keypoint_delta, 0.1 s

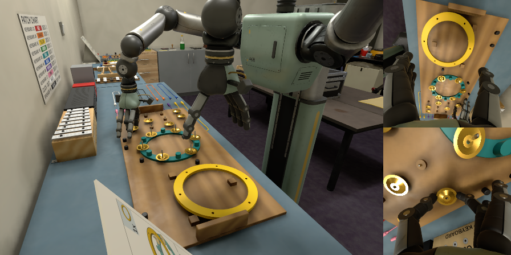R -238 387 818, -1 100 -3, -16 -3 -99, 37, tips 0 -29 145, 23 90 139, 0 26 147, -23 82 143. L 57 226 478, 0 100 0, -90 0 -43, 126, tips 0 76 145, 23 -74 147, 0 -74 147, -23 -74 147. Base. Camera 1239, 0 43 90, 100 0 0

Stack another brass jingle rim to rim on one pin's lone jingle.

R499495500499500486503501515t500506498i500495503m500491498r500499501 L500500500 B500500500
